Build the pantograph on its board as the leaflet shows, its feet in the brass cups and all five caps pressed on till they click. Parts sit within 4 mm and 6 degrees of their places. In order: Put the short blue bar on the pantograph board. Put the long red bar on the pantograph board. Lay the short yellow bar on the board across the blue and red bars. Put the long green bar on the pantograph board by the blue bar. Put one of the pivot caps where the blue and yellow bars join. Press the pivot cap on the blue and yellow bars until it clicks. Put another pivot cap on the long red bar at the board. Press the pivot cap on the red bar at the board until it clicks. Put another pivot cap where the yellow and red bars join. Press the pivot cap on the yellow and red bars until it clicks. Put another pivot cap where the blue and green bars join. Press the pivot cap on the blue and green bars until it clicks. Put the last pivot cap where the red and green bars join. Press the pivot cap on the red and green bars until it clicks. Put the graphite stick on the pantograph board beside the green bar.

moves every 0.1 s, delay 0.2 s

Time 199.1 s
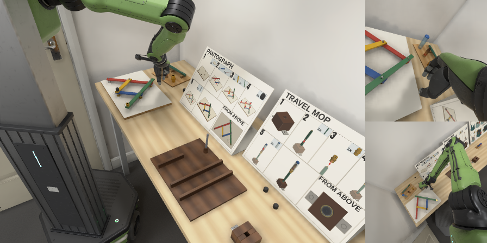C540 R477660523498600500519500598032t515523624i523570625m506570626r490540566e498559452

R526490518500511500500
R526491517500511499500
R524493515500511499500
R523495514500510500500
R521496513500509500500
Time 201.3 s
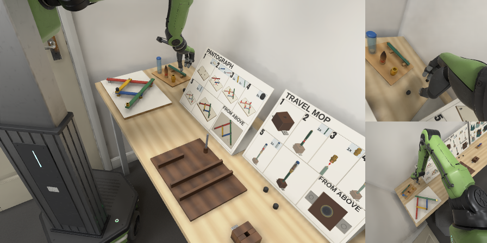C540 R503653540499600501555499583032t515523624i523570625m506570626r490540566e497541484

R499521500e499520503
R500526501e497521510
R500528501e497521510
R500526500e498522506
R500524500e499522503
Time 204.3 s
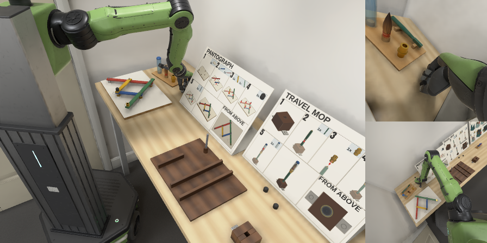C540 R503686540499600501555500583010t515532624i524557626m506556625r490540566e496573485

Ri498490497m499491496r500500497
Rr500500497
Rr500500497
hold
R500500500i498490496r500501497
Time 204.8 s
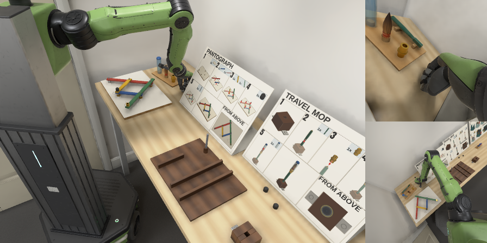C540 R503686540499600501555500583007t516535623i524558626m506556625r490540560e496573485

hold
hold
R500499500r500501499
R500494500e500495498
R500486500e500487500
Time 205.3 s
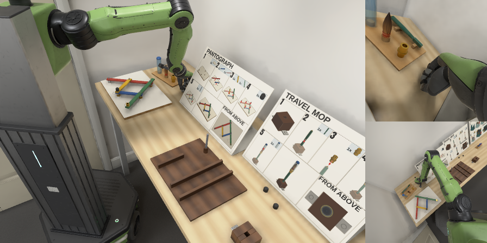C540 R503686540499600501555500583007t515535623i524558625m506555625r490541557e497573484

R500478500r499501499e500480498
R499473500e502479493
R499471500e502479490
R500473499e501479494
R500475499e501479497
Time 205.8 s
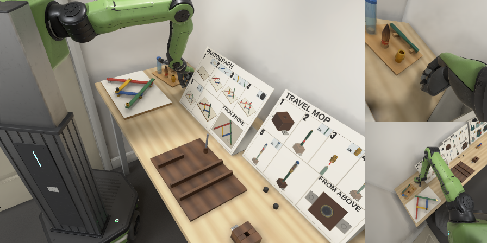C540 R503676540499600502555499583007t515535623i524558625m506555625r489543556e497563482

R500474500e500478498
R500475500e500478500
R500475499498501500500e500478500
R500477499e499477503
R500482500e498476510
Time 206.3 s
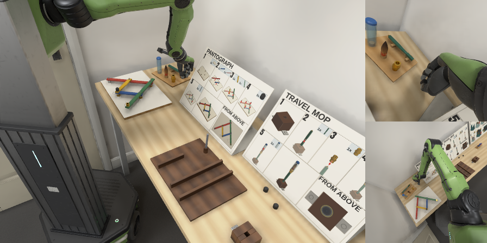C540 R503663540500600503555498583007t515535623i524558625m506555625r489543556e497551482

R500490500
hold
hold
Rt501517494i497489495
hold
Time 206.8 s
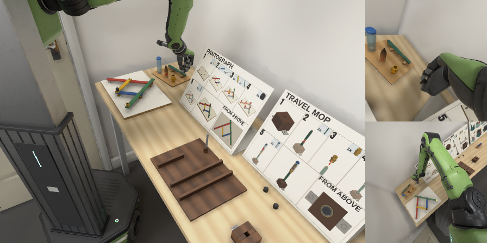C540 R503657540500600501556499583007t515535623i524558625m506555625r489543556e497545484

hold
R496498499500498500500
R491497496500494500500
R487498492499492500500
R485499491499491500500
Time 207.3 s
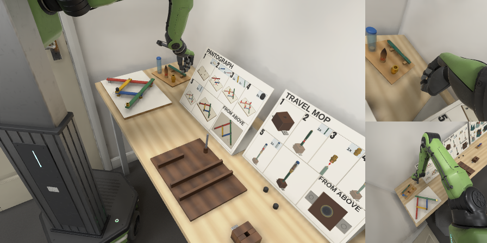C540 R502657540500600502554499584007t515534623i523557625m505555625r489543556e497546481

R483501491500490500500
R481504490500488501500
R480505489500487501500
R479504489500487500500
R478505489500486500500
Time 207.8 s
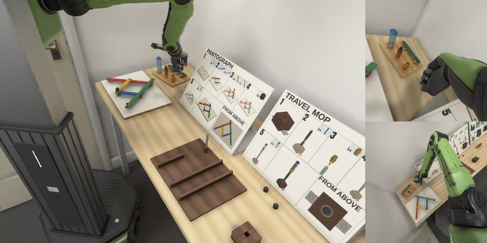C540 R493658535499600500536500593007t515534623i523557625m505555625r489543556e499552468

R476506489500485500500
R476506488501486501500
R477506488501487501500
R478506488500486500500
R477505488499485500500
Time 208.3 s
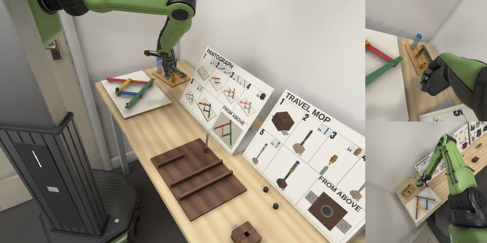C540 R480661529499600501511499599007t515534623i523557625m505555625r489543556e499560456

R477504489500485500500
R477503489500486500500i498490496m500493497
R479501488500488501500
R482500490500489501500
R483500492500489500500
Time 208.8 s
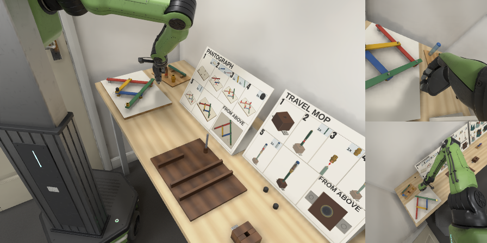C540 R468663522499600501485499599007t515535623i523558625m506555625r489543556e498562452

R482500492499489500500
R483499492499489500500
R484498492500490500500
R489498494500494500500
R495499497
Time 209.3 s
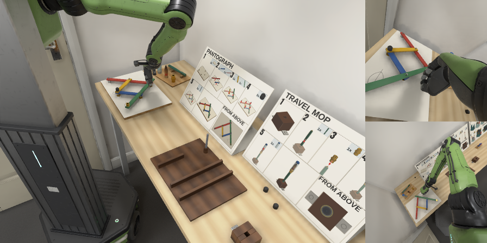C540 R458663518499600500465500594007t515535623i523558625m506555625r489543556e498562453

hold
hold
hold
R500500501500499500500 B500500504
B500500513
B500500525
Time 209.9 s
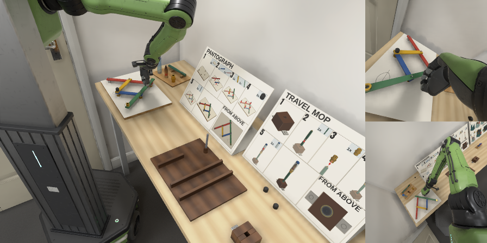C540 R456662517499600500462499592007t515535623i523558625m506555625r489543556e498561454

R499500501 B500500538
B500500549
B500500559
B500500566
B500500573
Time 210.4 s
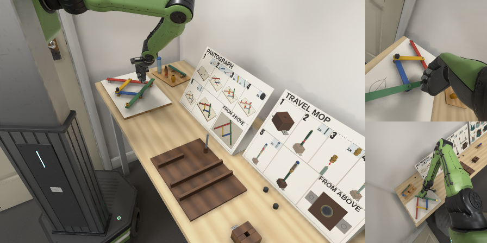C540 R447662527499600500449499586007t515535623i523558625m506555625r489543556e497561473

B500500576
B500500577
R499500500 B500500577
B500500574
B501500569
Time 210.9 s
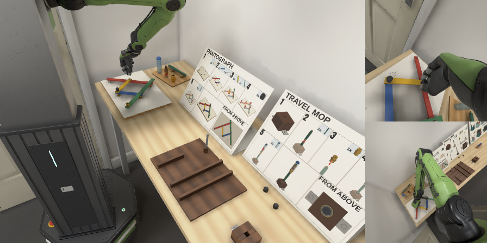C540 R424662545499600500428499569007t515535623i523558625m506555625r489543556e486561507

B501500562
B500500552
B500500542
B500500531
B500500519
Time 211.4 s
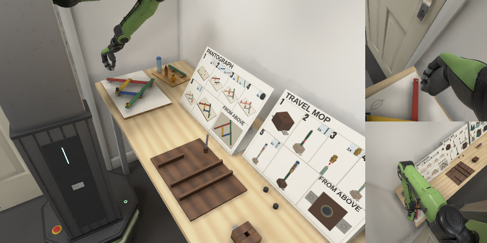C540 R401662556499600499414500551007t515535623i523558625m506555625r489543556e471561531

hold
hold
R501500499
hold
R500500500
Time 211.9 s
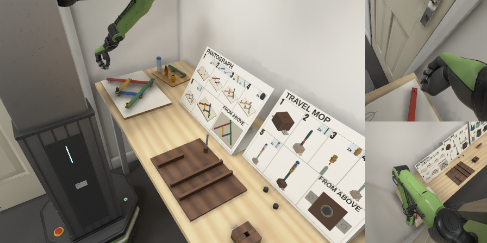C540 R396662557499600499411500546007t515535623i523558625m506555625r489543556e468561535

Rt500517494
hold
hold
R502501500
R504503500
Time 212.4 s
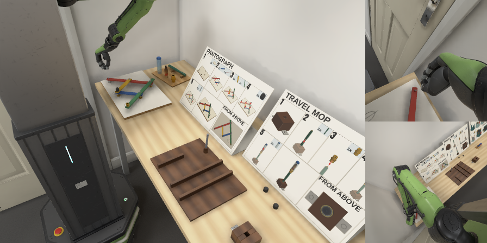C540 R396662557499600499412500547007t514535623i523557625m506556625r489543556e469561534

R505504500
R504503500
R502502500
hold
hold
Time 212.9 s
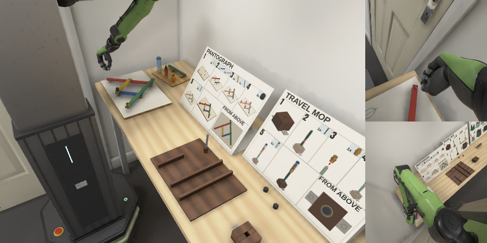C540 R398664557499600499412499547007t514535623i523557625m506556625r489543556e469562533

R500500500
hold
R500502500
R500508500t503517495m500492496e500508500
R500514500e500514500
R499515500e500515500
R499509500
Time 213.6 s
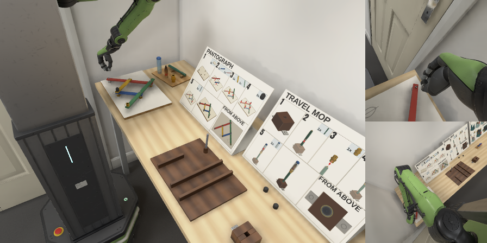C540 R398666557499600499412499547007t514534624i523557625m506555625r489543556e469565533

hold
hold
hold
hold
hold
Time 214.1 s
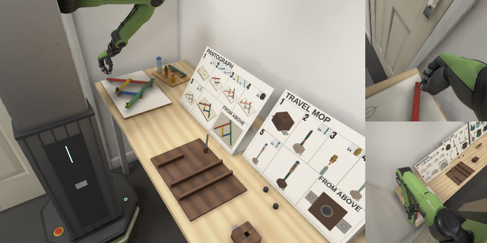C540 R398669557499600499411499547007t515534624i523557625m506555625r489543556e469568533

R500500499
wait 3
Rt501518493i499490497
R500501500
R500505500e500505500
R500511500e500512500
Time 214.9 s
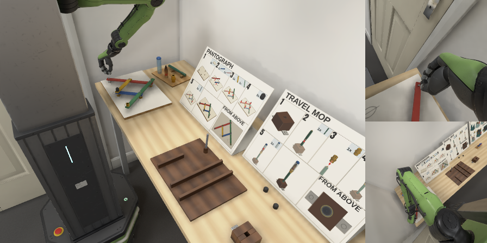C540 R398670557499600499412499547007t515535624i524558625m506555625r489543556e469568533

R499516500e500516501
R499514500e500514501
hold
hold
R501501500
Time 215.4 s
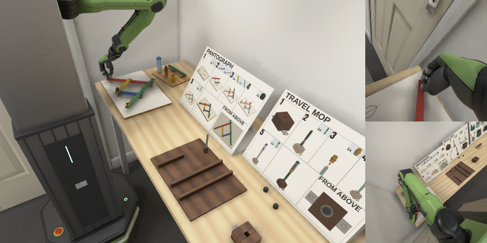C540 R398675557499600499412499547006t515535624i524557625m506555625r489543556e469574533

hold
hold
Rt503517494
R501501499
R501502499
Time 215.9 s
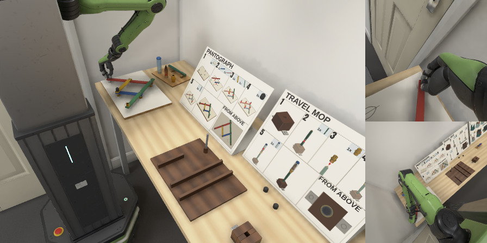C540 R398676557499600499411499547006t514535623i524557625m506556625r489543556e469574533

hold
hold
Rt502516494i497489495
hold
hold
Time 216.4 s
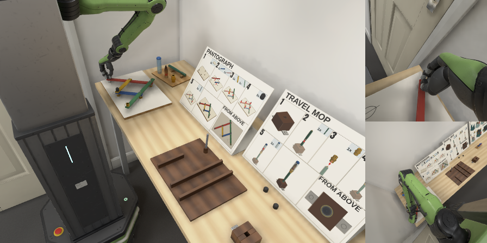C540 R398676557499600499412499547006t515536623i524558625m506556625r489543556e469574533

Rt502514495i498490496m500493497
Rt500506498i499496499m500497499
Rt500499500i500501500m500501500
Rt500498500i500501500m500502500
R500501500t500497500i500502500m500503500
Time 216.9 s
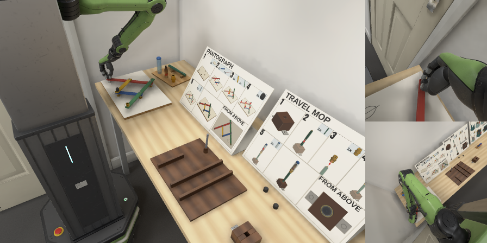C540 R398676557499600499412499547008t515535623i523559625m506556625r489543556e469574533

Rt500496500i500503500m500503500
Rt500492501i500508500m500511500r500499504
Rt500494501m500511500r501498506
Ri500504500m500506500r501498507
Rr500499505
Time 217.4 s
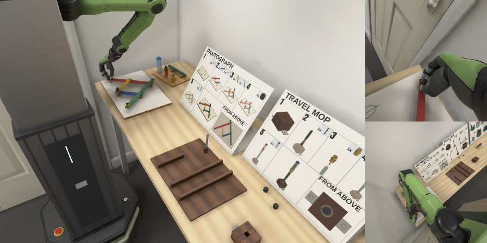C540 R398676557499600499412499547023t515528624i524566626m506565625r489542558e469575533

Rr500500504
hold
hold
R500498500
R500493500e500494500
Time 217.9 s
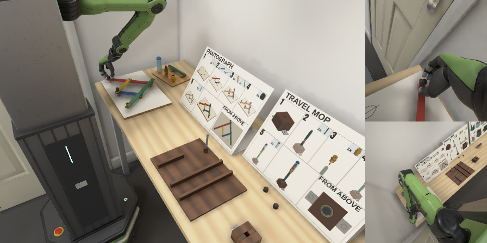C540 R398676557499600499412499547028t515526625i524568626m506568625r490541565e469575533

R500489500e500489500
R500488499e500488500
R500493499
hold
hold
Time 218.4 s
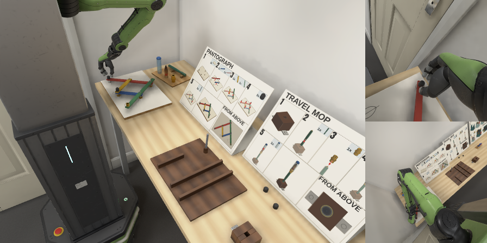C540 R398672557499600499411500547028t515526625i524568626m506568625r490541565e469570533

hold
hold
Rt500506500i500494500m500495500
hold
Rt500505500i500494500m500495500
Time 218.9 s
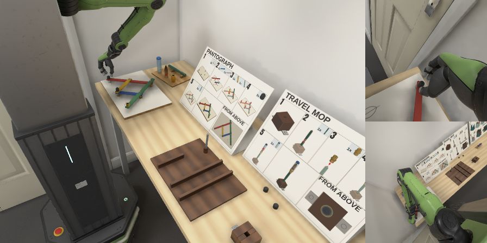C540 R398672557499600499412500547025t515527625i524567626m506567625r490541565e469570533

Rt500505500i500494500m500495500
Rt500505500i500494500m500495500
Rt500505500i500494500m500495500
Rt500505500i500494500m500495500
Rt500505500i500494500m500495500
